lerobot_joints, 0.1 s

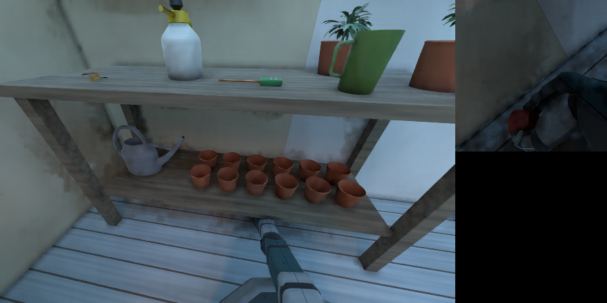R joints 2 117 22 -38 81, 840 11 28, 79 57 -24, 59 -81 0, 34, tips 15 17 124, 21 67 126, 4 66 126. Torso joints 8. Base. Head 0 34. Camera 29 173 979, 82 0 -57, 0 -100 0
{"j1.pos": 1.8, "j2.pos": 116.8, "j3.pos": 21.8, "j4.pos": -37.6, "j5.pos": 81.4, "grip.pos": 36, "thumb_x.pos": 15.3, "thumb_y.pos": 17.4, "thumb_z.pos": 124.0, "index_x.pos": 20.9, "index_y.pos": 66.9, "index_z.pos": 125.9, "middle_x.pos": 4.0, "middle_y.pos": 66.2, "middle_z.pos": 125.7, "t1.pos": 8.4, "forward.pos": 0.0, "left.pos": 0.0, "turn_left.pos": 0.0, "pan.pos": 0.1, "tilt.pos": 34.4}

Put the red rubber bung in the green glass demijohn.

{"j1.pos": 1.8, "j2.pos": 116.6, "j3.pos": 22.1, "j4.pos": -37.8, "j5.pos": 81.4, "grip.pos": 20, "thumb_x.pos": 15.0, "thumb_y.pos": 22.6, "thumb_z.pos": 123.7, "index_x.pos": 20.7, "index_y.pos": 64.9, "index_z.pos": 125.5, "middle_x.pos": 4.4, "middle_y.pos": 61.9, "middle_z.pos": 123.7, "t1.pos": 8.4, "forward.pos": -9.3, "left.pos": 0.0, "turn_left.pos": 0.0, "pan.pos": 0.2, "tilt.pos": 34.4}
